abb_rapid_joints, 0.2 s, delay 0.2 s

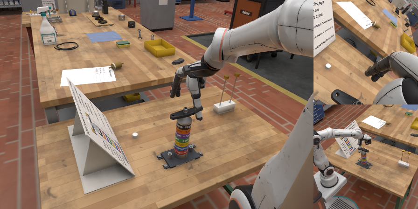R joints 15 -13 128 12 37 -46, 526 -63 268, 0 -3 -100, 99 10 -1, 136, tips 21 -15 175, 34 149 177, 9 149 178, -14 57 94, -30 55 84. Torso joints 505. Base. Camera -100 295 725, 78 -30 -55, -34 -94 3
MoveAbsJ [15.1,-12.7,127.8,12.2,36.8,-45.9], vmax, fine, tool0;
g_MoveTo 136.3;
Set_thumb [21.5,-15.4,175.3];
Set_index [33.9,149.0,176.9];
Set_middle [8.9,148.6,177.9];
Set_ring [-14.2,56.9,93.6];
Set_little [-30.0,55.4,84.3];
Set_torso [505.0];
Set_base [0.0,0.0,0.0];

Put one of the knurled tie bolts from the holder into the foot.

MoveAbsJ [17.6,-10.2,123.3,11.4,38.9,-45.7], vmax, fine, tool0;
g_MoveTo 104.8;
Set_thumb [21.7,4.5,176.5];
Set_index [33.8,125.9,177.8];
Set_middle [8.9,127.5,177.9];
Set_ring [-14.2,56.7,93.4];
Set_little [-29.9,55.3,84.0];
